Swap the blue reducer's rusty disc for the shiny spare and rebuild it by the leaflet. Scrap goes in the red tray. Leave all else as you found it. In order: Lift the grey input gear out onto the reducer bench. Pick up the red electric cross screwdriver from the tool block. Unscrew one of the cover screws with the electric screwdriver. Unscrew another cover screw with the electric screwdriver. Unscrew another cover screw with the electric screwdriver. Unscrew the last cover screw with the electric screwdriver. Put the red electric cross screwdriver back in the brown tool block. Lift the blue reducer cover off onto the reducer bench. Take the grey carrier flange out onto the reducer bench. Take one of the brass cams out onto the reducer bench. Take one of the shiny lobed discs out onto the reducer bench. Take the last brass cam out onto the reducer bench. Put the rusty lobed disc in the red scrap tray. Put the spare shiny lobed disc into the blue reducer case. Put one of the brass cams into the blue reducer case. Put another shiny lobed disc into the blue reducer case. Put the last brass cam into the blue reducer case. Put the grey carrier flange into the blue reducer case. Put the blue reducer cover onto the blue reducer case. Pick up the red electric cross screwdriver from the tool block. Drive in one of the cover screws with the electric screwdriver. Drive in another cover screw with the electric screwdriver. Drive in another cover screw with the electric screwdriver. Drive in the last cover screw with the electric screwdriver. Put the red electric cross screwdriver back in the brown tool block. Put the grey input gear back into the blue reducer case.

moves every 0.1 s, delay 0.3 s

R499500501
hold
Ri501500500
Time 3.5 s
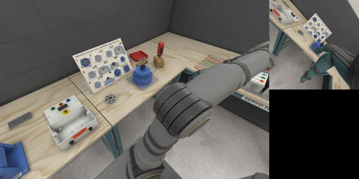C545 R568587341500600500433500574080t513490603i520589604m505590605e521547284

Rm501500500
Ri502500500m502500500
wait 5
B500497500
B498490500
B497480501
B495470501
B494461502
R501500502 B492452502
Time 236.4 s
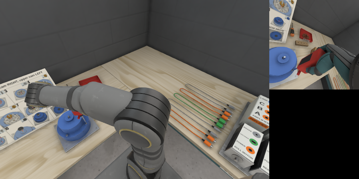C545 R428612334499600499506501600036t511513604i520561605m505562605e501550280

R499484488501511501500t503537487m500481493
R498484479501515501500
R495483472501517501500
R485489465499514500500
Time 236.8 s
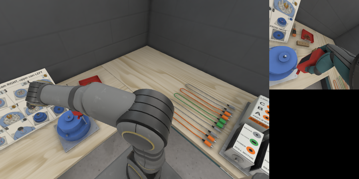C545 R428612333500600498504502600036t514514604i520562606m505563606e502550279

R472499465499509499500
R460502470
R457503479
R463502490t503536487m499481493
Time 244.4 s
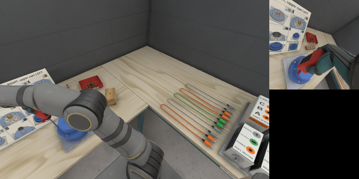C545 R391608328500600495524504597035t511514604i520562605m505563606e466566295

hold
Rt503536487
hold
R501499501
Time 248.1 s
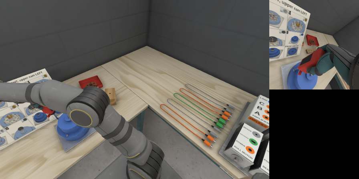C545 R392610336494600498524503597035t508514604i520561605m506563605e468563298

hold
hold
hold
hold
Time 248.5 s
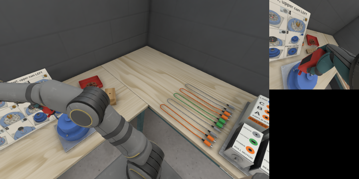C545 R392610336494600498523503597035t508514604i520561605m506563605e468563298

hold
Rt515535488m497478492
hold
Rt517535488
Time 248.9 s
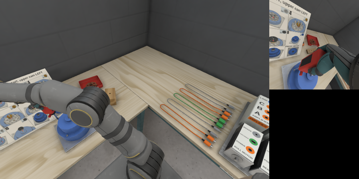C545 R390613335494600498523503597034t502515603i521560605m508565606e467566297

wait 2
R501504501t518535488
R501501501
R501500501499499498500t519536488
R501500500499496499500
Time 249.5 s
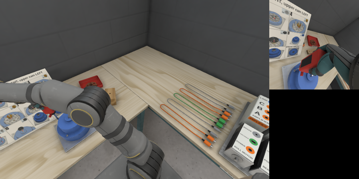C545 R390613336493600499522503598034t502515603i521560605m508565606e468565297

R501500500499493499500t520536487m496477491
R501499500499491499500
R501498500499491499500
R501496501500493500500
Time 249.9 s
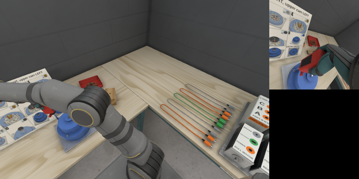C545 R390612335494600498519503598034t503515603i521560605m508565606e468565297

R501492501500497500500m499478492
R501487503500501500500
R501486508500506500500
R502485515500510501500t508536487m499480492
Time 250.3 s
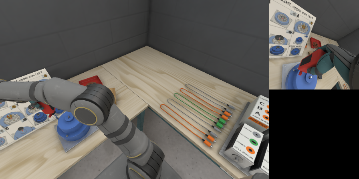C545 R390612335496600497507503600035t507514604i520561605m505564606e471563297

R506485524500514501500
R512485533501515501500
R523485538501512501500
R534485540
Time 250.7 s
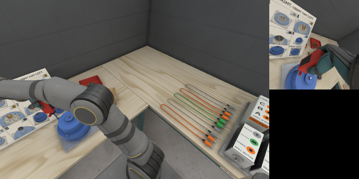C545 R390612336496600496509504599035t507514604i520560605m506564606e471564298

R541499529t506537487m498482493
R543502518
R536502508
R527501503t504537487
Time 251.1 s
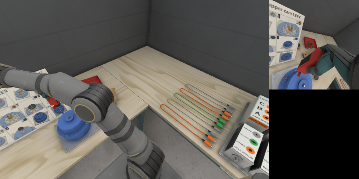C545 R396608348494600497523504597035t510513604i520561605m506563605e471565301

R514500501500500499500
R506499500t503537487
R502499500
hold
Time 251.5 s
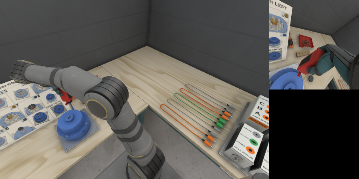C545 R413608354494600497524504597035t508514604i519561605m505563605e484557299

hold
R501499500501500500500
R500499500502500501500
R500498500503500501500
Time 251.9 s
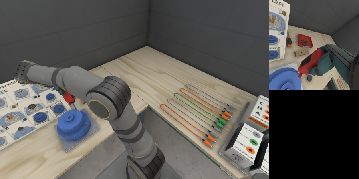C545 R410609353495600497523504597035t504514604i519560605m505564605e482558298

R500498501504500502500t507535488m500481493
hold
R501499501503500502500
hold
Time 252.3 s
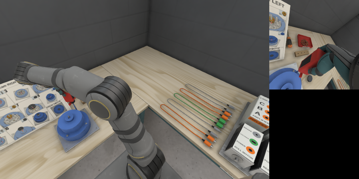C545 R410609353494600499523502597035t504514603i519560605m505564605e482557297

hold
hold
hold
R500500500501500500500
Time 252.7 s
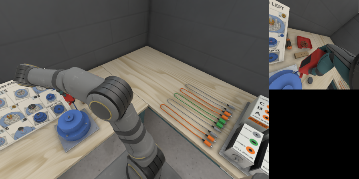C545 R410609353492600503523499597034t502515603i520560605m506564605e483557296

R499501500502501500500
R499503500
R500505500
R501507501
R501507501
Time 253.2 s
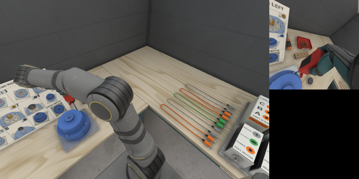C545 R409610353492600504523498597034t502515603i520560605m506564605e483556296

R501510501
R500512501
R500512500
Rt515535489m498480493
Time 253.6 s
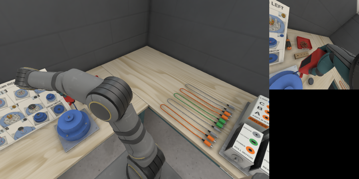C545 R409611353492599506524497597034t502515603i520560605m506564605e482557296

hold
hold
hold
hold
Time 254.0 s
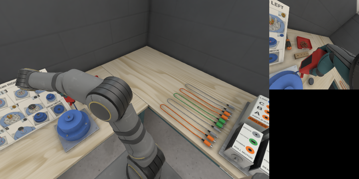C545 R410609354491599506524496597034t500515603i520559605m507564605e483554297

hold
hold
hold
hold
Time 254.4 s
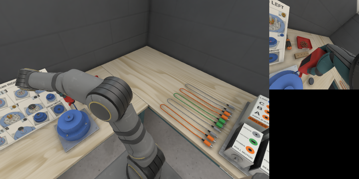C545 R410609354491599506524497597035t506514604i520560605m506563605e483554297

hold
hold
hold
hold
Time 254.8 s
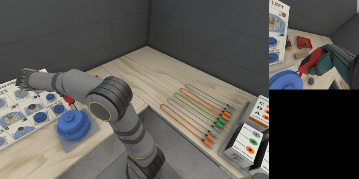C545 R410609354491599506524497597035t507514604i520560605m506563605e483554297

hold
hold
hold
hold
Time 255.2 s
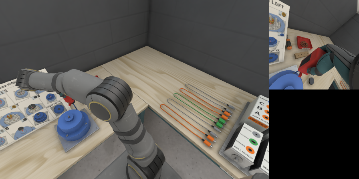C545 R413608355492599506526497597035t507514604i520560605m506563605e485553298

hold
hold
Rt514536488m498479493
Rt520535489
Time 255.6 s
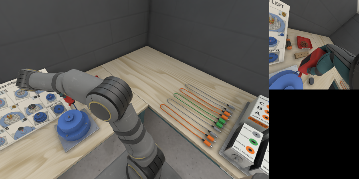C545 R409612353491599505524497597035t507514604i520560605m506563605e482557297

R502507502
R502507502499502499500t524535489m496478492
hold
Rt525536489m496477492
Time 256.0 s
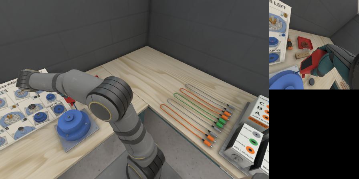C545 R409612353491599506522496597032t496516602i521558605m509564605e482556296

Rt526536488
hold
Rt527537487m496477491
R501503501
R501500501t528537486
R501499501500500499500
R501499501500497500500
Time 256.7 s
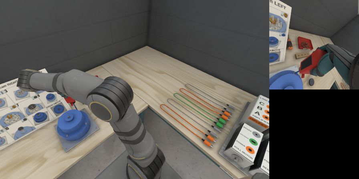C545 R409612353491599506521496598033t498515602i521558605m509564605e483556296

R500499501500492500500
R500499501499490500500
R500498501500491500500
R499495501500494500500
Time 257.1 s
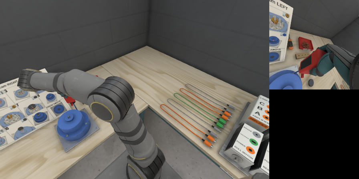C545 R409612353492599505517496598034t501515603i521558605m509564605e484556296

R499487502t523539485i497483494m496477491
R500479503
R501473504500499501500
R504467506501496501500t510537487i497484495m498480492
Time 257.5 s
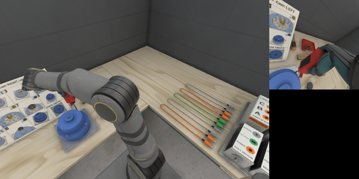C545 R414610354492600504506497600035t505514604i521559605m508564605e490553295

R509467509501490502500
R514472512502485502500
R520490514500481500500
R522498518500478500500
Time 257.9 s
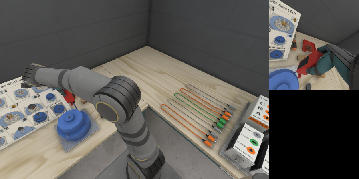C545 R410607354492600503500497600036t510512604i520559605m505563606e488554294

R525498520500477500500
R527499520500477500500
R528499521500476500500
R528500522500476500500t504538487m500482493
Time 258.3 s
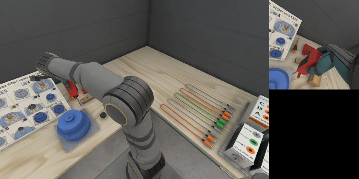C545 R416603359490600501477497597036t511512604i519560605m505563606e494552291

R529500523500476500500
R529500523500476500500
R529500523500476500500
R529500523500476500500
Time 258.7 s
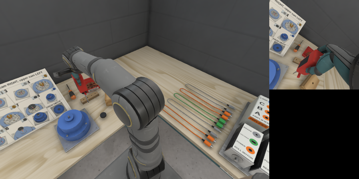C545 R425603366490600498450497587036t510512604i519560605m505563606e498551289

R529501523500476500500
R529502522501476500500t503538487e507506525
R528503522501476500500
R527503521500476500500
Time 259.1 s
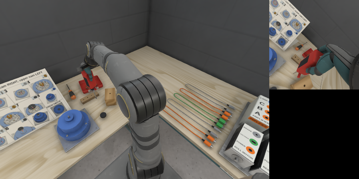C545 R439602375491600495429497570036t510512604i519560605m505563606e504550292

R526503520500476500500
R524503519500476500500
R521504516500477500500
R516504513500479500500
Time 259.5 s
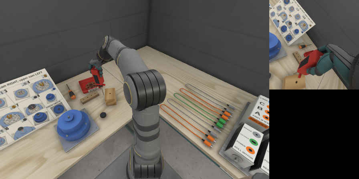C545 R449603382493600494412497547036t508513604i519560605m506563606e506552301

R511504508500484500500
R506502505500490500500
R503500502500495500500
hold
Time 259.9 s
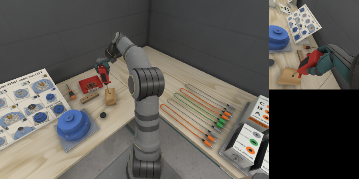C545 R456604387495600492403496522036t507513604i519560605m506564606e508557312

R500499500
hold
Rt507537488
hold
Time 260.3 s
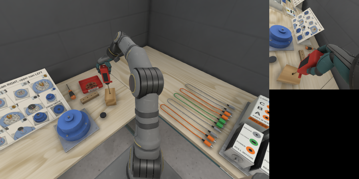C545 R457605388495600492401496515036t507513604i519560605m506564606e509560316

hold
hold
R499499499
hold
hold
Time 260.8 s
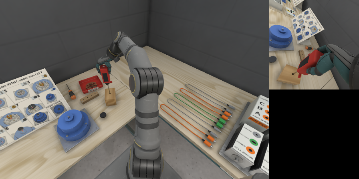C545 R457605388495600492401496516036t508513604i519560605m506563606e509560316

R500499500
hold
hold
R502498501499500500500
hold
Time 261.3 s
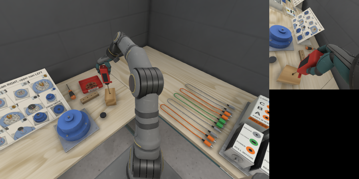C545 R457605388495600492401496516036t508513604i519560605m506563606e509560316

R502500501
R501503501499500500500
R501505501
R501506501
hold
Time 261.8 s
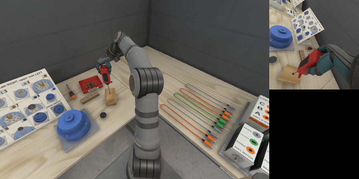C545 R457605388495599491401497516036t508513604i519560605m506563606e509560316

hold
hold
hold
R500503499
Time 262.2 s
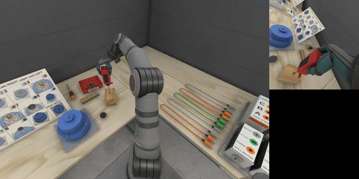C545 R458607388495599490401497516036t508513604i519560605m506563606e509560317

R500508499
R500517500
R500523500
R500527500
R500525500
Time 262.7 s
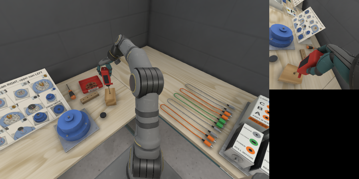C545 R458609388495599490401497516036t508513604i519560605m506563606e509560317

R500520500
R500514501
R500507500
hold
